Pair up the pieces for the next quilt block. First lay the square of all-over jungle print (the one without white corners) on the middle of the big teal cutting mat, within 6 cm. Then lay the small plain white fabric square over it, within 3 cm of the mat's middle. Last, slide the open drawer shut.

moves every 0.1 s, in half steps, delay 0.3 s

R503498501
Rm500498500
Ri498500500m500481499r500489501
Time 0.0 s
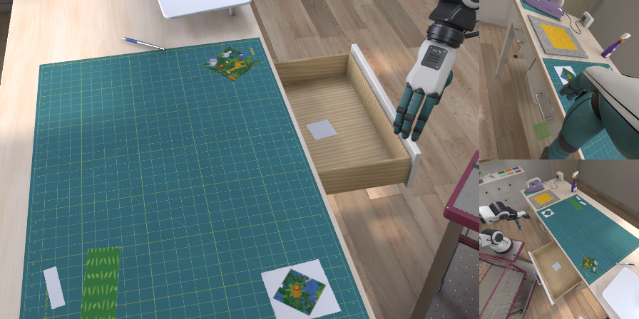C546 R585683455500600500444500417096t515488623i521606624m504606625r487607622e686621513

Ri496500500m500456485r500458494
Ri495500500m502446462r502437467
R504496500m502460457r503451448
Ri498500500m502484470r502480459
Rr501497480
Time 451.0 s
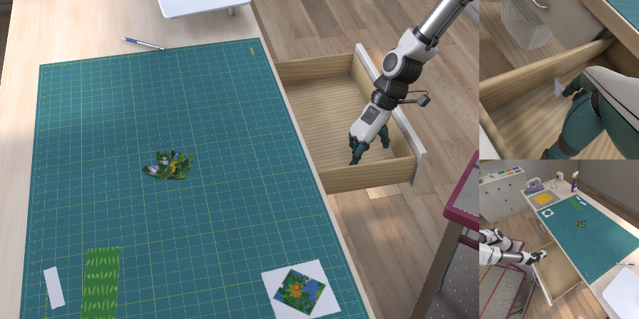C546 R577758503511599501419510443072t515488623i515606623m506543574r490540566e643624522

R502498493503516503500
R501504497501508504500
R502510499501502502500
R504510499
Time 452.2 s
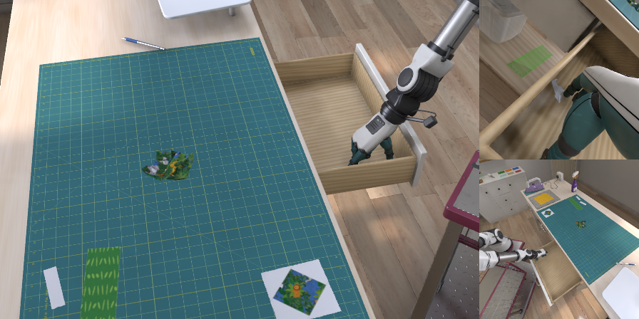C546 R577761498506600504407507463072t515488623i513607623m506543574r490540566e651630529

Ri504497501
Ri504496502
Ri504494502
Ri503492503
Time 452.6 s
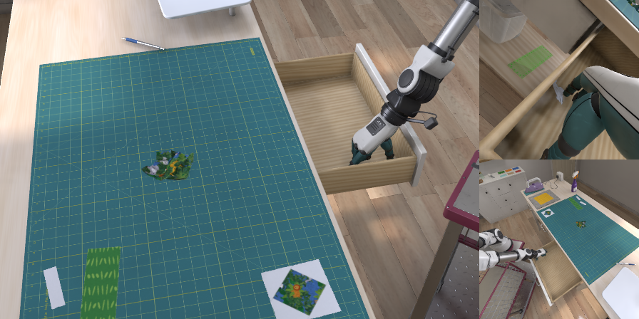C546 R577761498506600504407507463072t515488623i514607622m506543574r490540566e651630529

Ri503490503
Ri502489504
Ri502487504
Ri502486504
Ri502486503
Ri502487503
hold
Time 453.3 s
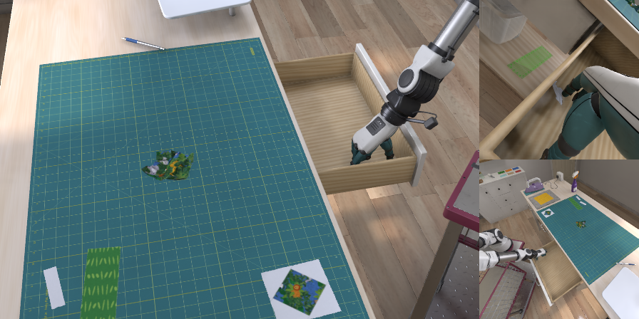C546 R577761497505600503407506463071t515488623i516605624m506543574r490540566e651631529

hold
Ri501489502
hold
hold
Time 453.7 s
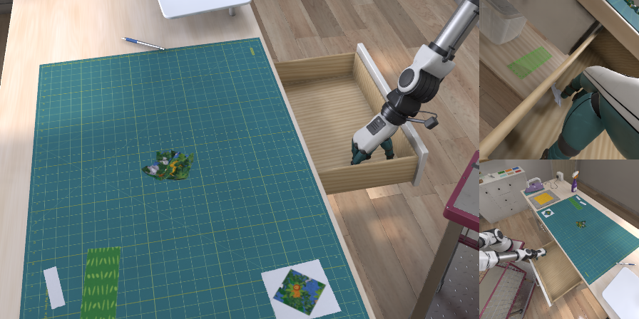C546 R577760497505600503407506463070t515488623i516602625m506543574r490540566e652631530

Ri500490502
hold
hold
hold
hold
hold
hold
Ri500490502
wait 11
Ri499490502
hold
hold
hold
hold
Ri500490502
hold
hold
hold
hold
hold
hold
hold
hold
hold
R505504502500502496500i501490502
R503506503488502490500
R502506506473502485500
R500506506460504479500
R500504506450504474500
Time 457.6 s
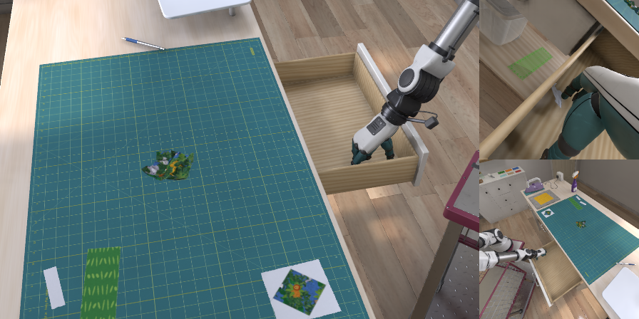C546 R577760497505600503408506462069t515488623i515601625m506543574r490540566e652631530

R500504506447504473500e438522510
R502504506455502476500e463542527
R503504503472502483500e479532523
hold
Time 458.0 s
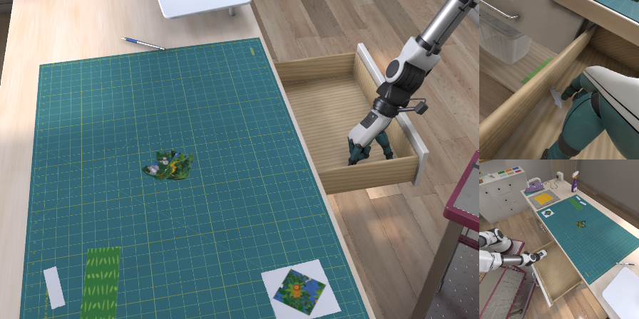C546 R576760497516595474407505463068t515488623i515599625m506543574r490540566e644630528

Ri499495501
R506502498
hold
hold
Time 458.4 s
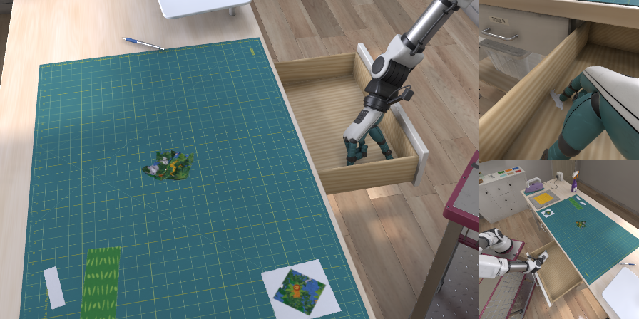C546 R576760497524585454407506463067t515488623i517596626m506543574r490540566e641636533

hold
hold
Ri498495501
hold
hold
R504504499501498497500
Ri498496500
Ri498497500
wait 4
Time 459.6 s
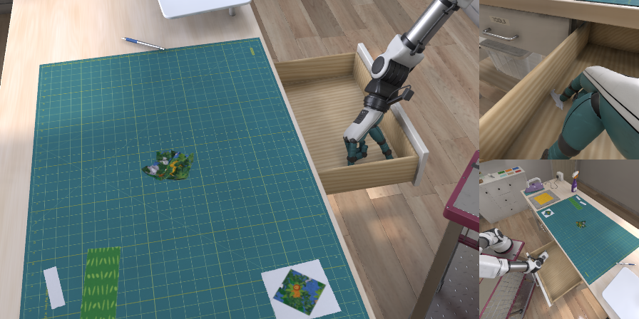C546 R576760497524585454407506463067t515488623i516596626m506543574r490540566e641636533

Ri497497500
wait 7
Ri497496501
hold
hold
hold
Ri497498500
hold
Ri497500499
hold
Ri497501499
hold
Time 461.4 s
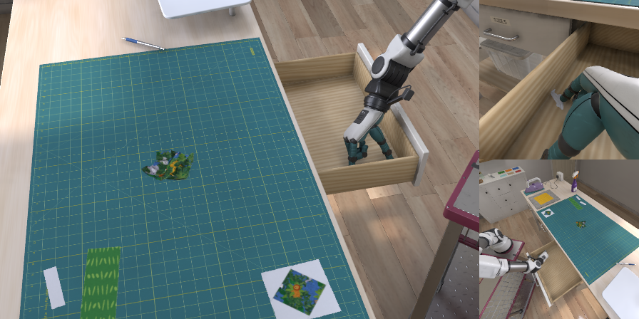C546 R576760497524585454407506463067t515488623i515596626m506543574r490540566e641636533

hold
hold
hold
Ri498500500
hold
hold
hold
hold
hold
Ri497501499
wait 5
Ri497500500
hold
Ri497499500
hold
hold
hold
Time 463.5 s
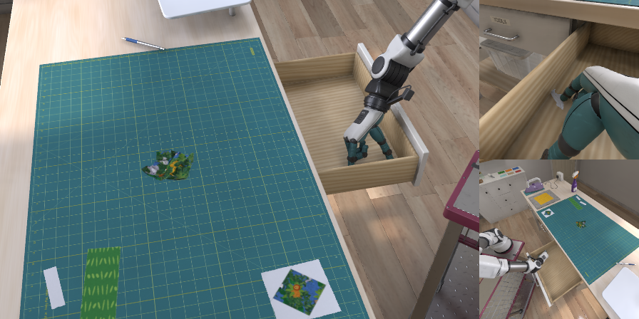C546 R577760497524585454407506463067t515488623i515597626m506543574r490540566e641636533

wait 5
Ri498500499
hold
hold
hold
Ri497498501
Ri498497501
hold
hold
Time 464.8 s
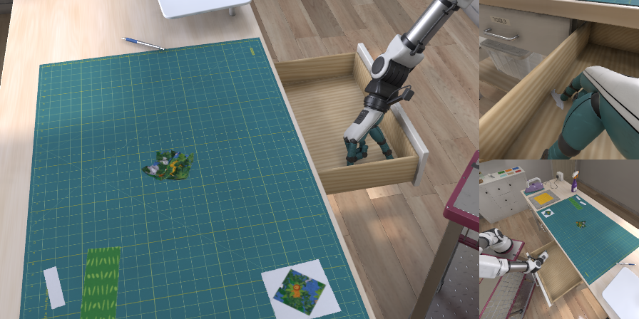C546 R576760497524585454407506463067t515488623i516597625m506543574r490540566e641636533

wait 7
Ri497497500
hold
hold
hold
hold
Ri498496501
hold
hold
hold
Ri498497500
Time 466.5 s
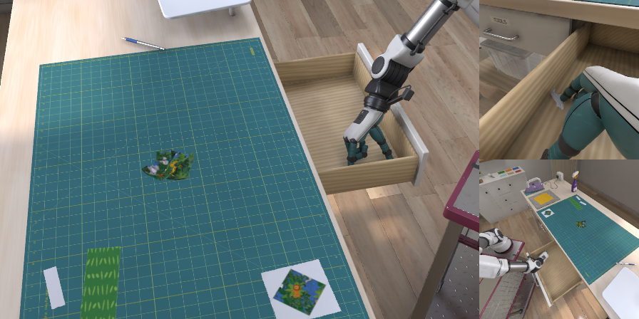C546 R576760497524585454407506463067t515488623i515596626m506543574r490540566e641636533

hold
Ri497498500
hold
Ri497499500
hold
hold
Ri497500499
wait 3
Ri498500500
Ri498499500
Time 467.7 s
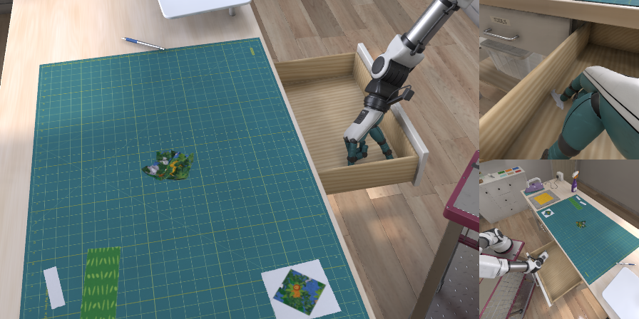C546 R576760497524585454407506463067t515488623i515597626m506543574r490540566e641636533

hold
R504498499t500501501i498497501
R504486499i498496501
R502472499503502497500t500504501i498493501e511478485
R502462499508508499500t500503501i500502500e529472481
R499456503513516500500t500504501i501504500e537464473
R491450504515520501500t500503501i501506499e536456465
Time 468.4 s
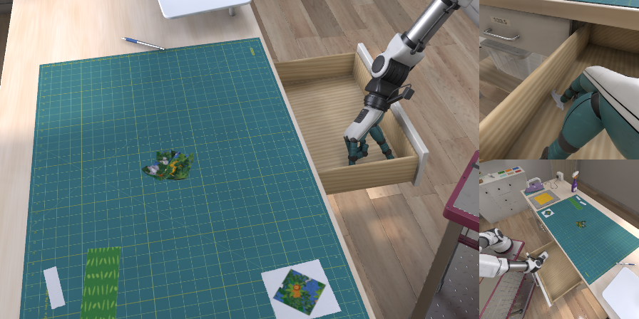C546 R577759497525585454407507463065t515489623i514594626m506543574r490540566e641635532

R482448504518524502500t500506500i501501499e529452457
R474450505520526503500i501500499e515448448
R471454507523528504500i500496499
R472458504523528504500t500504500
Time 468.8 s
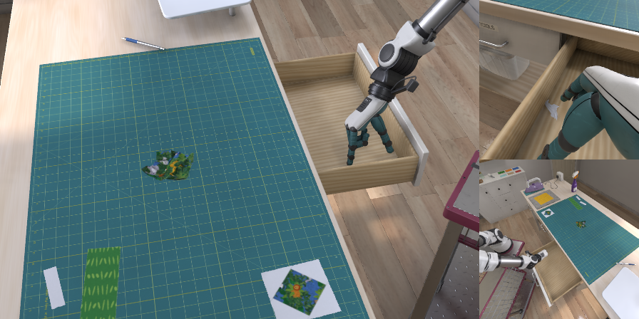C546 R575749498520590460404510475062t515493625i514597626m506543574r490540566e648628526

R477462500522528502500t500505500i500496498
R481468494522528500500t500505500i500500499
R486474486521530499500t500505500i500496500
R492478479522530496500t500505500i500495500
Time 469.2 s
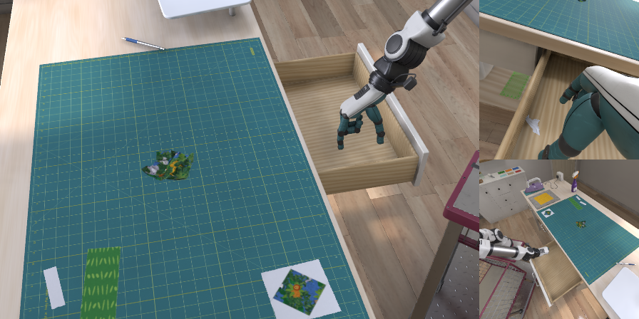C546 R568741499511596472401510497053t515499624i515591626m506543574r490540566e650616515

R497482474521528494500t500505500
R497484469521528494500t500505500i500496500
R496484465521530494500t500504500i500495500
R496484461521530494500t500504500i500495500e455472391
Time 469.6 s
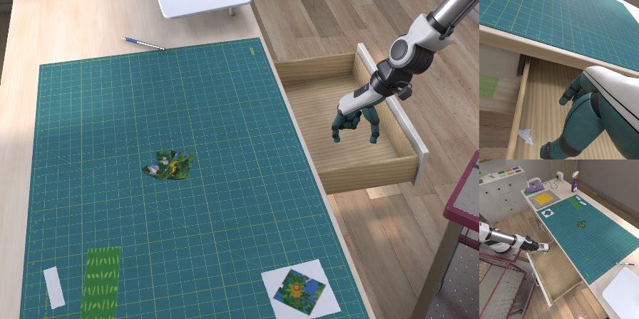C546 R565736497508599486403511521044t515506624i515586625m506543574r490540566e645606499

R498486460519528495500t500504500i500495500e468484420
R501492457521530492500t500504500i500496500e474494452
R503496450519528489500t500503500i500495500e471502481
R505500440515528484500t500504500i500495500e463510505
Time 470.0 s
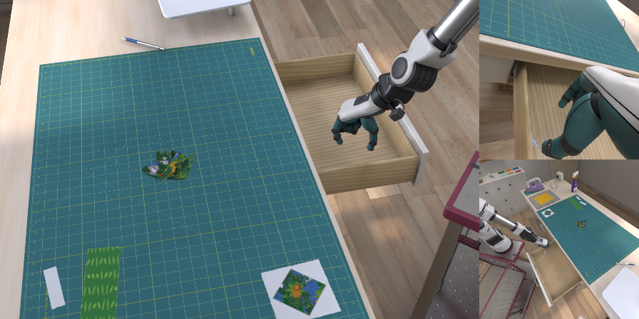C546 R563733489511599499410510543036t515511624i515581625m506543574r490540566e636599476

R509502428511526479500t500509500i500495500e450520527
R515506415511526477500t500504500i500495500e433528538
R523510414510526475500t500504500i500495500
R530514427508524476500t500504500i500495500
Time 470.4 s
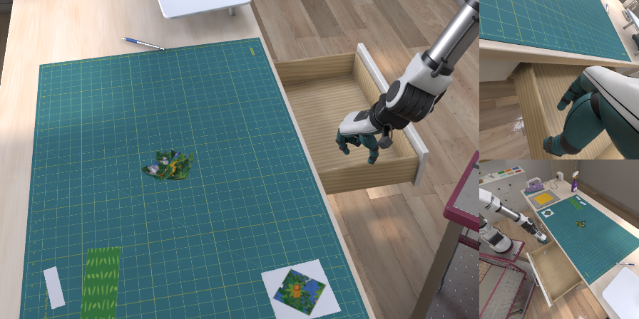C546 R564733478521598508423511562029t515516624i515575625m506543574r490540566e629598470

R537524445507518478500i500495500
R539540462505510479500t500504500
R538556477501502480500t500505500i500496500
R537570486500500483500t500502500i500499500e407572537
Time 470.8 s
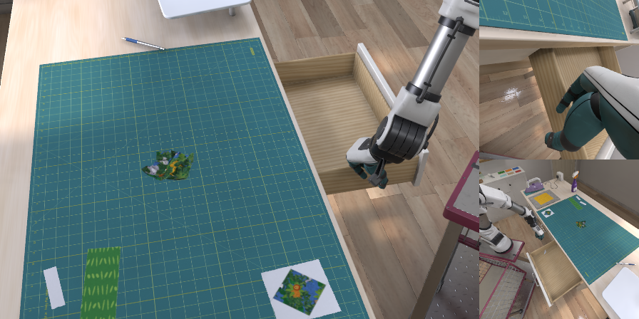C546 R570736462539592510438518576019t515522624i515570626m506543574r490540566e615604475

R536578493501502485500t500504499i500494499e403582538
R530570500502502489500t500503500i500498500e418578531
R527558503501500491500t500503499i500496499e438568528
R522548502500500494500t500501500i500501500e451562529
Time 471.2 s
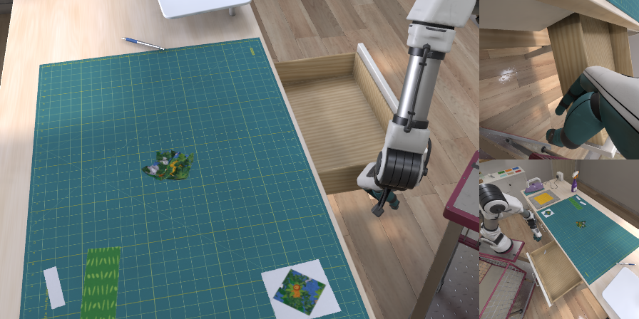C546 R579749457551585510443525578014t515526624i515566626m506543574r490540566e597616480

R516530503500500496500e469548525
R509514501
hold
R504496500
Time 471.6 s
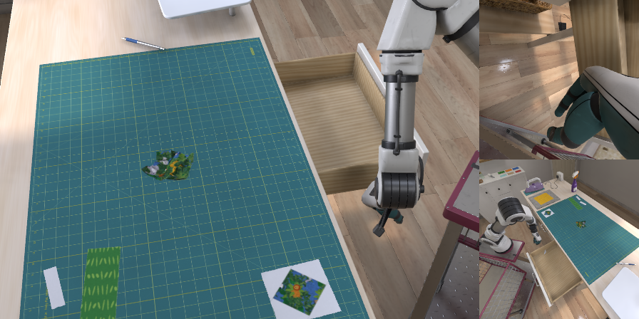C546 R584761457557581511445528579009t515529624i516563625m506543574r490540566e583631486

hold
R503500501
R505508502
R508518504499500498500e483528513
